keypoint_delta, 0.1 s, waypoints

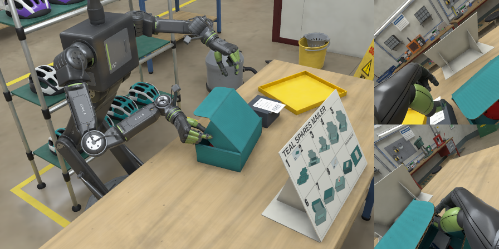R 25 789 1111, 92 34 -20, -21 0 -98, 0, tips 16 40 124, 17 53 125, 7 45 62, -10 42 56, -22 41 51. L 124 657 1335, 25 94 -25, -73 35 59, 20, tips 15 -22 124, 15 -71 125, 6 -43 75, -10 -41 66, -21 -39 59. Base. Camera 1768, -4 55 83, 100 7 0

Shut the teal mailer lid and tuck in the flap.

R500501500499500500499500500t499514495i502484493m500500500r501500500l501499501 L496497492506498503498502506t500500500i500501500m500500500r500500500l500500499 B500500500
